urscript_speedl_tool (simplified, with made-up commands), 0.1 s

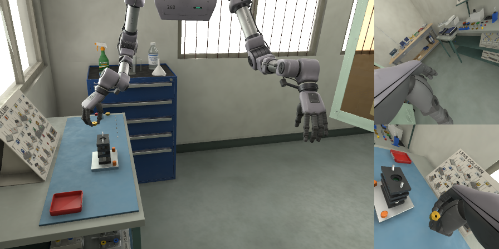R -415 565 1251, 1 100 -1, -72 0 -70, 19, tips 15 29 124, 22 63 125, 5 63 125, -12 43 56, -28 40 51. L 421 434 937, 0 100 0, 0 0 100, 96, tips 15 12 123, 26 -105 124, 5 -106 125, -16 -106 122, -40 -102 103. Base. Camera 703, 1 41 91, 100 -3 0

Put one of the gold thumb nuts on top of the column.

right: speedl(in_tool([0.215, 0.080, -0.063, 0.01, -0.01, -0.41]), a=5)
right: rq_move(244)
right: set_thumb([0.000, 0.000, 0.000])
right: set_index([0.000, 0.000, 0.000])
right: set_middle([0.000, 0.000, 0.000])
right: set_ring([0.000, 0.000, 0.000])
right: set_little([0.000, 0.000, 0.000])
left: speedl(in_tool([0.000, 0.000, 0.000, 0.00, 0.00, 0.00]), a=5)
left: rq_move(0)
left: set_thumb([0.000, 0.000, 0.000])
left: set_index([0.000, 0.000, 0.000])
left: set_middle([0.000, 0.000, 0.000])
left: set_ring([0.000, 0.000, 0.000])
left: set_little([0.000, 0.000, 0.000])
set_base([0.000, 0.000, 0.00])
